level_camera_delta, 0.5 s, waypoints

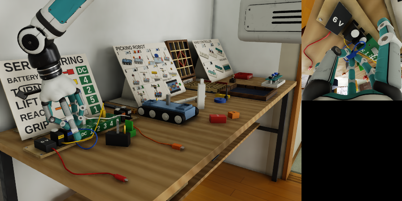R -230 266 749, 23 95 20, 71 -30 63, 15, tips 0 -16 147, 93 -30 143, 9 12 146, -9 12 146, -97 -32 141. Base. Camera 342, 0 26 97, 100 0 0

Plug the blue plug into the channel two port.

R498509500502500499486t500506497i500500500m499495498r500496498l500500500 B500500500
